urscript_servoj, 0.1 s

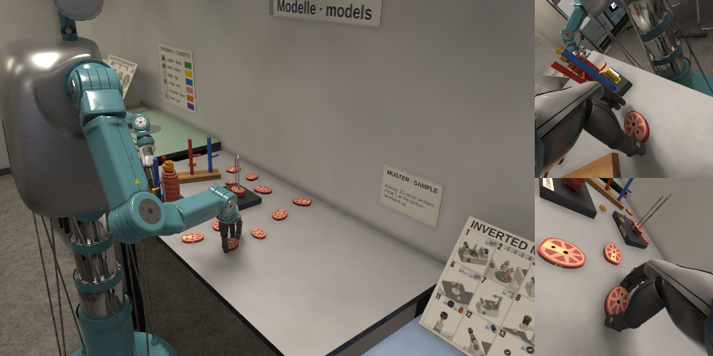R joints -1 41 -26 103 49 -44 -23, 357 -229 15, 1 1 -100, 71 70 1, 60, tips 15 7 124, 21 82 125, 4 81 126. L joints -2 56 -29 106 84 -59 -79, 263 262 35, 0 -1 -100, 5 100 -1, 82, tips 15 2 125, 21 -95 126, 4 -95 125. Torso joints 434. Base. Camera -146 -1298 750, 46 79 -41, 86 -51 0
servoj([-0.0190, 0.7243, -0.4585, 1.8036, 0.8510, -0.7742, -0.3960]) # right
rq_move(96) # right
set_thumb([0.015, 0.007, 0.124]) # right
set_index([0.021, 0.082, 0.125]) # right
set_middle([0.004, 0.081, 0.126]) # right
servoj([-0.0292, 0.9700, -0.5048, 1.8416, 1.4741, -1.0372, -1.3762]) # left
rq_move(37) # left
set_thumb([0.015, 0.002, 0.125]) # left
set_index([0.021, -0.095, 0.126]) # left
set_middle([0.004, -0.095, 0.125]) # left
set_torso([0.434])
set_base([0.000, 0.000, 0.0000])

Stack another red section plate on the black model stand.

servoj([-0.0211, 0.7261, -0.4563, 1.8076, 0.8526, -0.7735, -0.3946]) # right
rq_move(136) # right
set_thumb([0.016, 0.019, 0.124]) # right
set_index([0.021, 0.075, 0.125]) # right
set_middle([0.004, 0.078, 0.125]) # right
set_base([0.000, 0.000, -0.0003])
